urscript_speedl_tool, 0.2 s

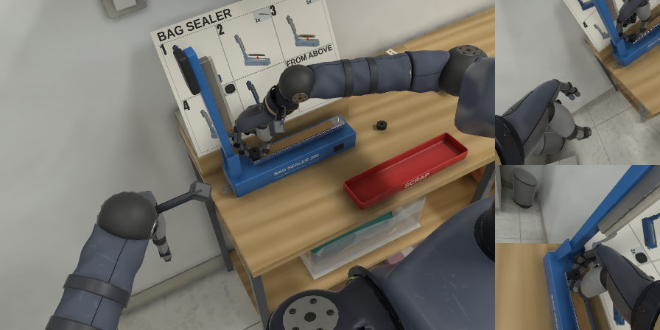R -73 721 684, 0 100 1, -96 0 28, 22, tips 17 29 124, 24 66 125, 6 65 125, -10 40 63, -21 39 57. L -236 626 409, 0 100 0, 41 0 -91, 70, tips 15 -4 125, 24 -89 126, 6 -89 125, -10 -40 66, -22 -39 60. Base. Camera 810, -9 74 66, 99 12 0

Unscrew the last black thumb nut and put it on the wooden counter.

speedl(in_tool([0.006, 0.001, 0.002, 0.02, 0.03, 1.28]), a=5) # right
rq_move(182) # right
set_thumb([-0.003, -0.012, 0.000]) # right
set_index([0.002, 0.011, 0.000]) # right
set_middle([0.000, 0.011, 0.000]) # right
set_ring([0.000, 0.000, 0.000]) # right
set_little([0.000, 0.000, 0.000]) # right
speedl(in_tool([0.000, 0.000, 0.000, 0.00, 0.00, 0.00]), a=5) # left
rq_move(68) # left
set_thumb([0.000, 0.000, 0.000]) # left
set_index([0.000, 0.000, 0.000]) # left
set_middle([0.000, 0.000, 0.000]) # left
set_ring([0.000, 0.000, 0.000]) # left
set_little([0.000, 0.000, 0.000]) # left
set_base([0.000, 0.000, 0.00])
